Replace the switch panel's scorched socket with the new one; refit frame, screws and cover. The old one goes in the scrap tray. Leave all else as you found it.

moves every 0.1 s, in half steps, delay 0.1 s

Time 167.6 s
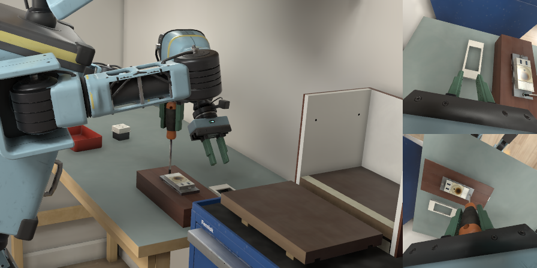C517 R485627682500600501410500543033e500573606 L520656697531577444412500452030e433617758

hold
R500500500500522500500
R500492500500554500500
R499490502500582500500
R499494502500600500500e495480503
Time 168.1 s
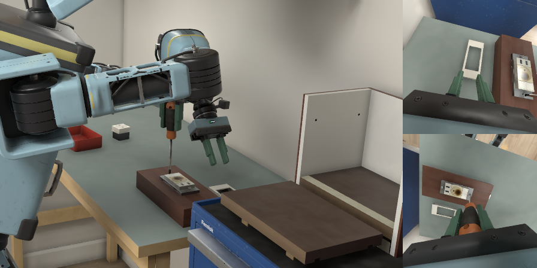C517 R485627682501600500416500554033e500572606 L520656697531577444412500452030e433617758

R499500502500612500500
R499500502502618501500
R500500503502620501500
R502498501500620500500e495480503
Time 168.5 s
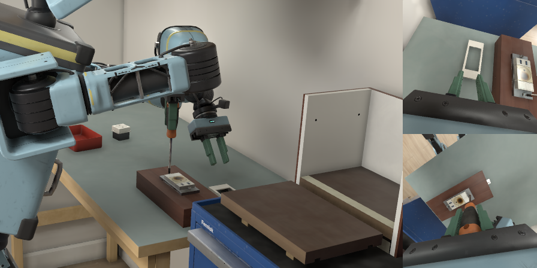C517 R485626682501600500477500597033e499569606 L520656697531577444412500452030e433617758

R500498503500620500500
R500500503500618500500
R502500501500618500500
R503500503500620500500e492476503
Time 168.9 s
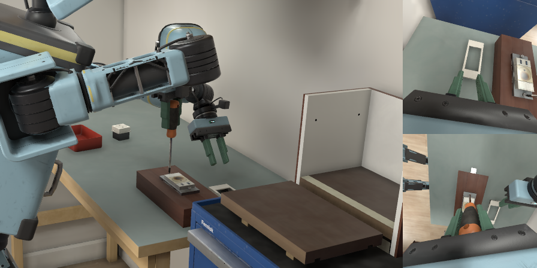C517 R485626683500600500562500579033e498565607 L520656697531577444412500452030e433617758

R503500503500620500500
R502500501500620500500
R503498500500620500500
R504498498498620499500
